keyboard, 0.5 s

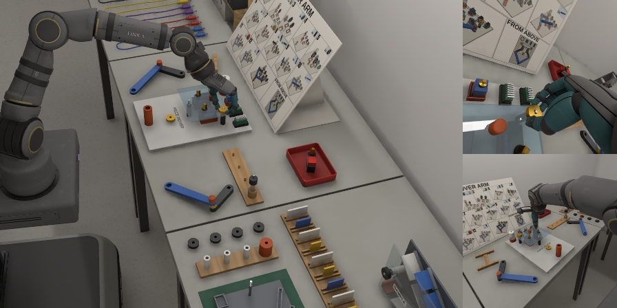R 20 1071 1244, 1 100 1, 93 -1 -37, 17, tips 12 23 104, 19 53 105, 3 53 104. Camera 1134, 3 71 71, 100 -4 0

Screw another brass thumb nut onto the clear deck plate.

> e9 x15 thumb 1 0 0 index -1 -1 0
